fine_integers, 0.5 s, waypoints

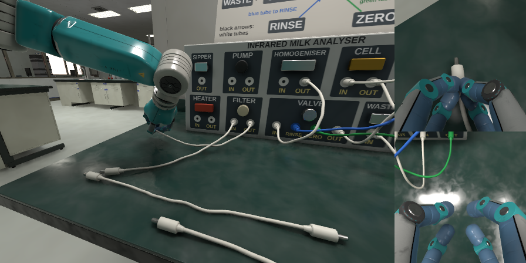R 449 -368 229, 57 0 -82, -57 -71 -40, 22, tips 0 -18 123, 18 0 123, 0 18 123, -18 0 123. L 571 303 44, 44 55 -71, 87 -6 50, 3, tips 0 5 123, 7 0 123, 0 -11 123, -10 0 122. Base. Head 19 19. Camera 166 30 191, 89 31 -33, 32 -95 0
44856,-36827,22906,-25867,10594,-8142,2211,0,-1775,12312,1798,0,12285,0,1775,12301,-1791,0,12314,57130,30322,4384,-19208,-21226,-11860,252,0,533,12306,708,0,12323,0,-1059,12259,-988,0,12238,0,0,0,3310,3306

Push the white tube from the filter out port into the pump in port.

44852,-36818,22905,-25866,10593,-8147,2258,0,-1784,12312,1809,0,12282,0,1765,12304,-1758,0,12301,57631,28650,7856,-23056,-18781,-12234,0,0,-98,11958,-169,0,11844,0,-367,11922,-322,0,11909,-2,0,0,3308,3306
